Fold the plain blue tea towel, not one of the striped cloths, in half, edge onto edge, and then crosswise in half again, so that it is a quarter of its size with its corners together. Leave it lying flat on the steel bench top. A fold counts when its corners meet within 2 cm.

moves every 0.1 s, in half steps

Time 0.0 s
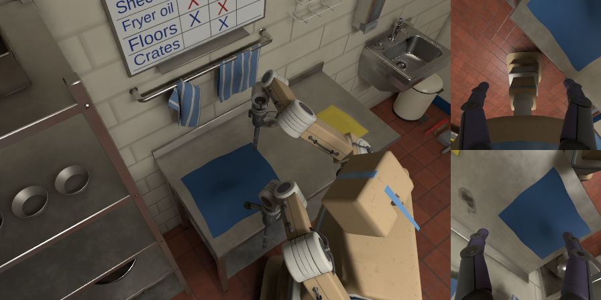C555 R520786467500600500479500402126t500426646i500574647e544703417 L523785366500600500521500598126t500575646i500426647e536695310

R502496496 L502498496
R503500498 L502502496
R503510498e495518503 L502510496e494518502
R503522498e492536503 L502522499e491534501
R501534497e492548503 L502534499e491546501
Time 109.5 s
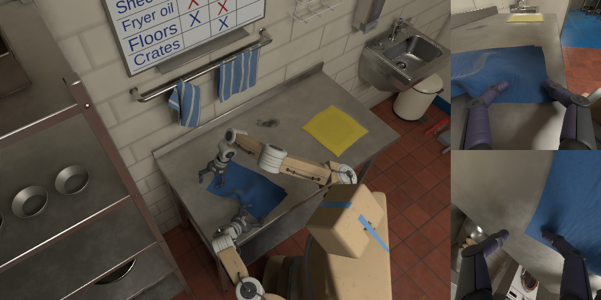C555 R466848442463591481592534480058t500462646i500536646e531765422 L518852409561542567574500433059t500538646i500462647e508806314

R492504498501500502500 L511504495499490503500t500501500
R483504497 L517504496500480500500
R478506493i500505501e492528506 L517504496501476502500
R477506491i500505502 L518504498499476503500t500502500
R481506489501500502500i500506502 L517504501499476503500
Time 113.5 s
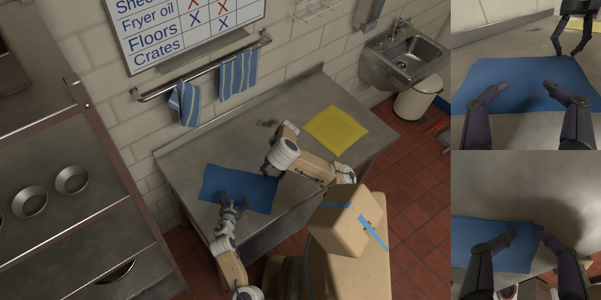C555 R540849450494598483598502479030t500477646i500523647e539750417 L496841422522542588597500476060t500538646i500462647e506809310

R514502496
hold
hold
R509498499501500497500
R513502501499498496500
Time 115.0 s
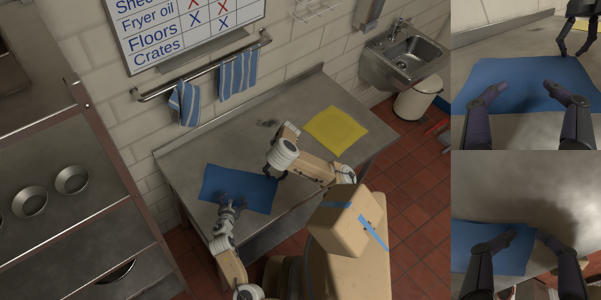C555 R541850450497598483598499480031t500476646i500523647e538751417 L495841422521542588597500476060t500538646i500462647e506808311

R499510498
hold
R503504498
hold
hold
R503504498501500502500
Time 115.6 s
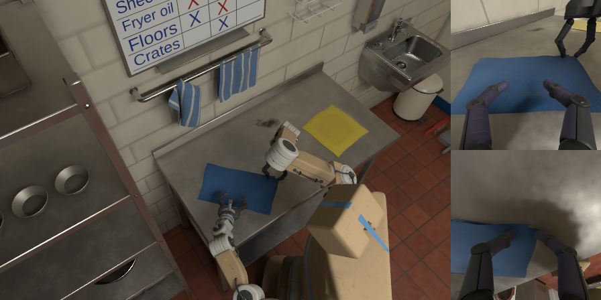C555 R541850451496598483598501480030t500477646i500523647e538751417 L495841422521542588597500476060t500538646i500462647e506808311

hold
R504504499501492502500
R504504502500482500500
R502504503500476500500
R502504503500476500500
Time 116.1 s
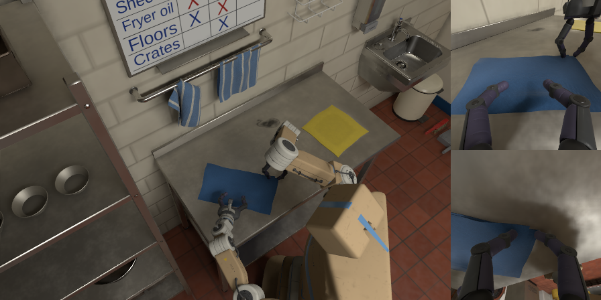C555 R541851451496598483600502493029t500477646i500522646e538752418 L495841422521542588597500476060t500538646i500462647e506808311

Re498504508
hold
R503504498499498498500t500498501i500502501
hold
hold
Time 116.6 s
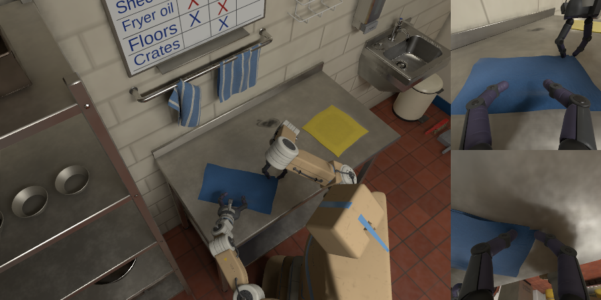C555 R541851452497598482600502497028t500477646i500522646e538751419 L495841422521542588597500476060t500538646i500462647e506808311

Rt500509501
Rt500513500
hold
hold
hold
hold
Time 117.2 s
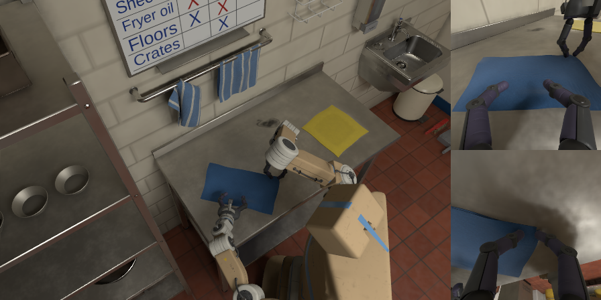C555 R541850452497598482600502497017t500489646i500523647e538751419 L495841422521542588597500476060t500538646i500462647e506808311

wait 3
R503504498501500502500
R506502498501500504500
hold
R503502498501500504500
R503502498501500504500
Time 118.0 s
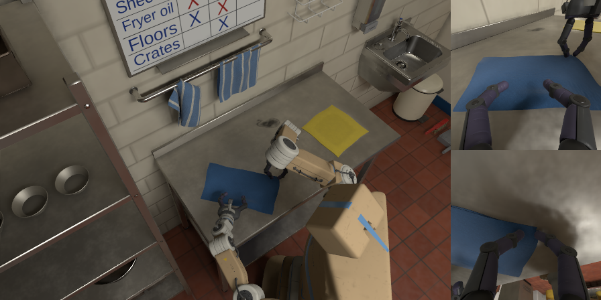C555 R541850452495598483600505497017t500489646i500523646e538751419 L495841422521542588597500476060t500538646i500462647e506808311

R503500498500500507500
R503500498500500507500
R503500498502500506500
hold
R502500499499500503500
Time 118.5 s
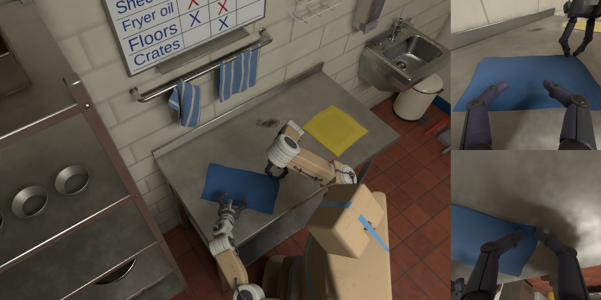C555 R542850452490598483600509497016t500490646i500522646e539750420 L495841422521542588597500476060t500538646i500462647e506808311

hold
hold
R501494497
R501486497
R501474497
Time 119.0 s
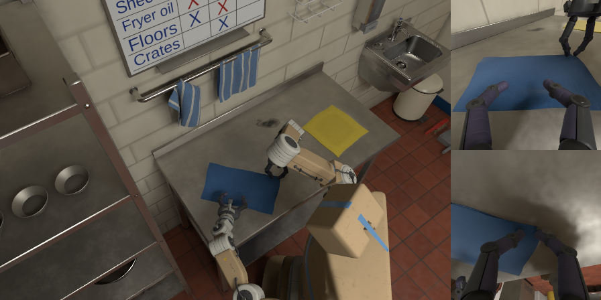C555 R541849452490598483599510497017t500490646i500523647e539749420 L495841422521542588597500476060t500538646i500462647e506808311

R503468498i500501500
R503476498
hold
R501496497
hold
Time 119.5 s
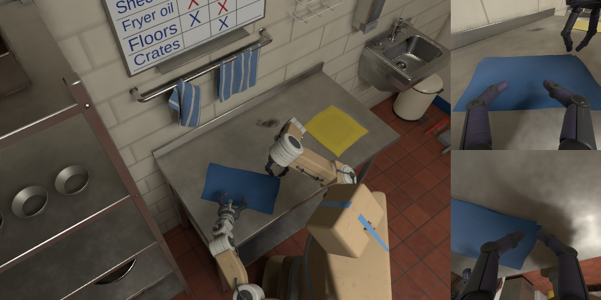C555 R542845452490598483599510497018t500490646i500524647e541747418 L495841422521542588597500476060t500538646i500462647e506808311

R502498496500502500500
R503504483501510497500
R504508473500518493500
R504510466500524493500
R505512468500524493500
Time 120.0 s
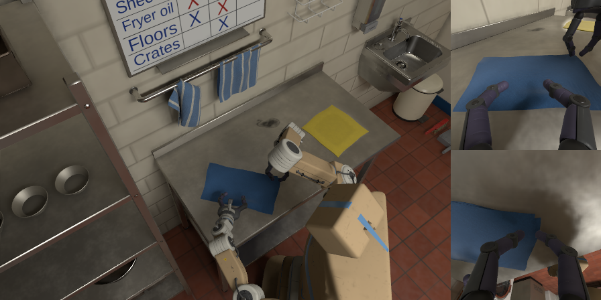C555 R542847446492598484598506483018t500490646i500524647e540748413 L495841422521542588597500476060t500538646i500462647e506808311

R503512479499514496500
R502510492
R502510499
R503510498
hold
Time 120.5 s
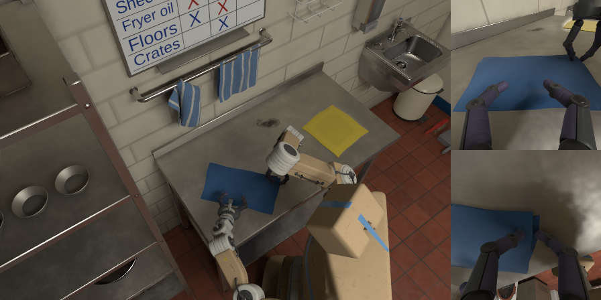C555 R542850445493598484598504479017t500490646i500524646e538751412 L495841422521542588597500476060t500538646i500462647e506808311

hold
hold
Rt500510496
hold
hold
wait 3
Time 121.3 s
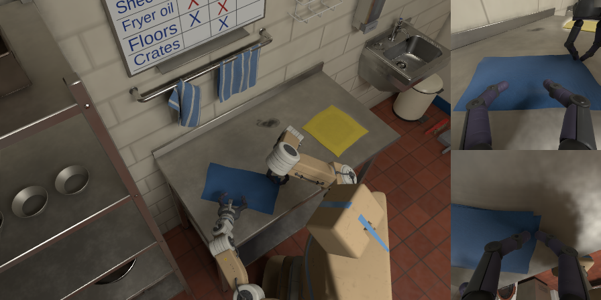C555 R542850445493598484598504479007t500500642i500523646e538751412 L495841422521542588597500476060t500538646i500462647e506808311

hold
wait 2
R494484499
R491470501
R494474499e513482491
R499486498
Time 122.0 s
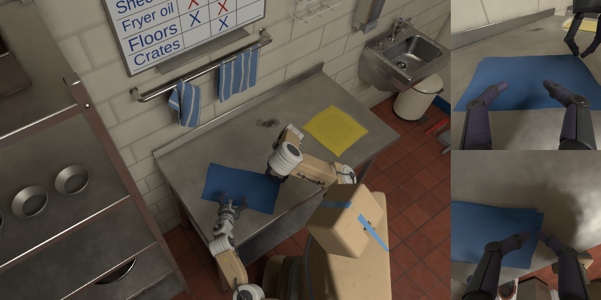C555 R541847445493598484598504479008t500500642i500525647e540748411 L495841422521542588597500476060t500538646i500462647e506808311

hold
hold
R488486501502500499500t500484504i500497500
R473476503t500466504i500509499e509488492
R461478507504500499500t500462503i500517499e514484496
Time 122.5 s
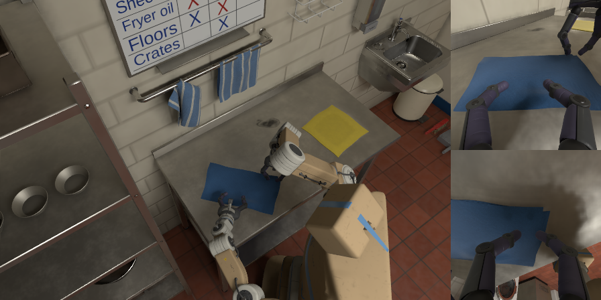C555 R537844446493599485598504479035t500476646i500528647e542746410 L495841422521542588597500476060t500538646i500462647e506808311

R456486510506502498500i500516500e506492498
R452492510508502497500e500500500
R449496510508500497500e494506502
R447496511508500497500
R449496510508502497500
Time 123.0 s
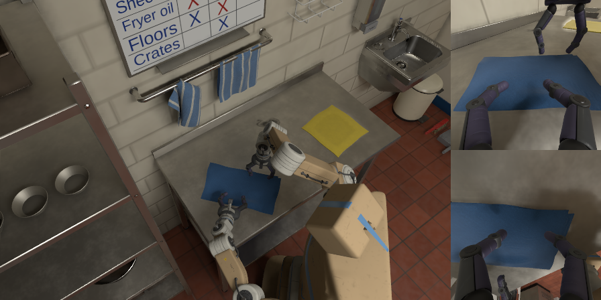C555 R523843450497600491598501479065t500459646i500540647e542746409 L495841422521542588597500476060t500538646i500462647e506808311

R450498512509502499500
R452498510507500500500
R452496510506500498500
R449496510508502497500
R449498510508502497500
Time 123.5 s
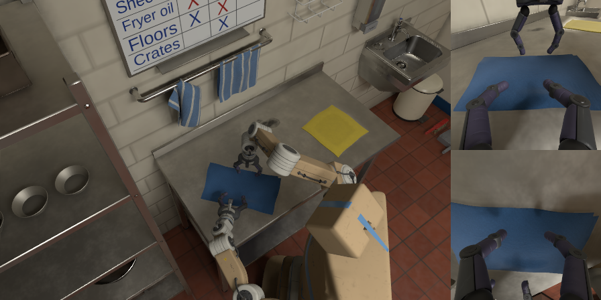C555 R509843453500600498597500478065t500459646i500540647e539750411 L495841422521542588597500476060t500538646i500462647e506808311

R453498509506500498500
R473496506504500499500
hold
R501496497
hold
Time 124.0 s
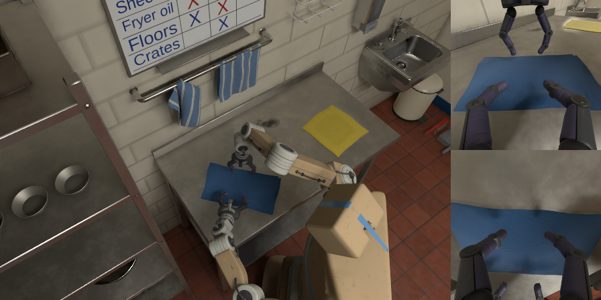C555 R504843455500600500597500477065t500459646i500540647e537752413 L495841422521542588597500476060t500538646i500462647e506808310

hold
hold
R506510501 L508512497
R507522503500502500500 L514528496
R506526501 L514534496
R504522499 L512530497500502500500
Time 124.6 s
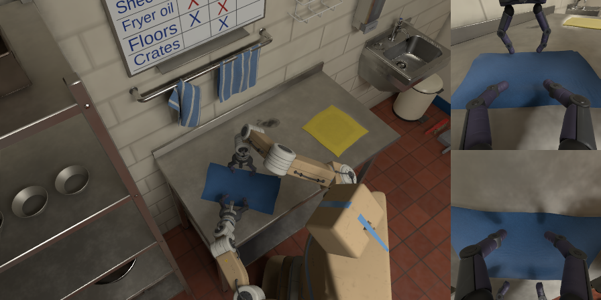C555 R504847456500600500597500477065t500459646i500540647e536754414 L496846422521542588597500476060t500538646i500462647e507812310

R504516499501502502500 L509524496
R503514501 L508520497
R502512499500500500500 L505518497
R502510496 L505514497
hold
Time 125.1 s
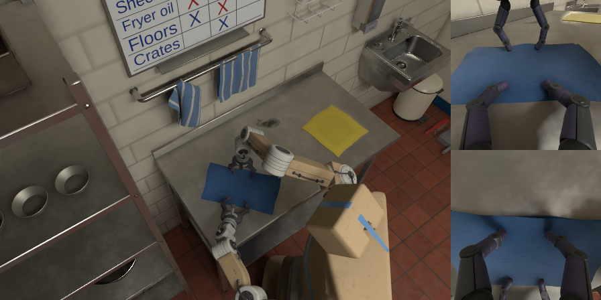C555 R505850456500600500597500476066t500459646i500541646e534756414 L497852422522542588597500475060t500538646i500462647e508815311

L502504496t500501500
Ri500501501 L501504497
hold
Ri500501501 Li500501499
Rt500510500
Lt500502500
hold
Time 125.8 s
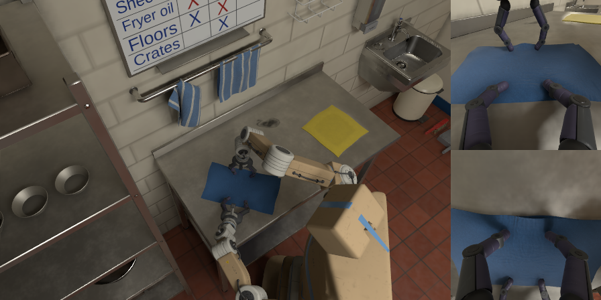C555 R504850456500600500597500476060t500465646i500541646e534757414 L497852422522542588597500475060t500538646i500462646e508815311

R503508498
hold
Li500500501
hold
Lt500501501
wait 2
Ri500511500
hold
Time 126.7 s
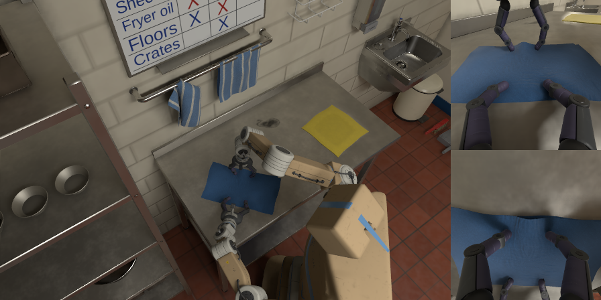C555 R504850456500600500597500476060t500467646i500544646e534757414 L497852422522542588597500475060t500538646i500462647e508815311

hold
Ri500507501
Li500499500
hold
Lt500502500
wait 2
Rt500508501
Lt500501500
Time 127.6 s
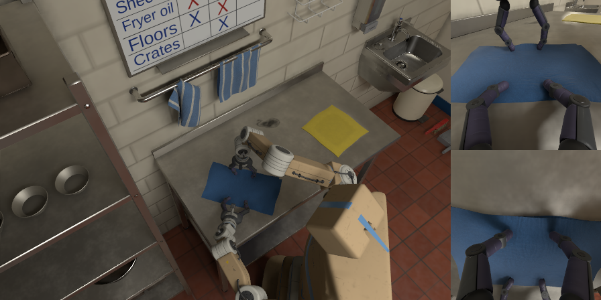C555 R504850456500600500597500476062t500471646i500549646e534757414 L497852422522542588597500475060t500539646i500462647e508815311

hold
hold
Rt500502500
hold
Li500498500
Lt500502500
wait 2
R505508497498500497500
R505508497498500494500
Lt500501500
